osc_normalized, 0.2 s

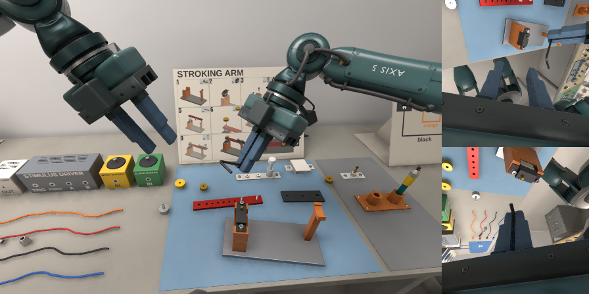R 393 -81 1046, -29 50 -82, -87 -49 1, 3. L 383 64 1119, -11 -50 -86, -19 -84 51, 35. Base. Head -6 37. Camera 116 -9 1302, 79 -8 -61, -10 -100 0

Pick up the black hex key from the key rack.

[-0.033, 0.111, 0.032, 0.157, 0.044, -0.521, 1.00, 0.028, -0.224, 0.029, -0.229, 0.033, 0.224, 0.37, 0.000, 0.000, 0.000, 0.000, 0.000]
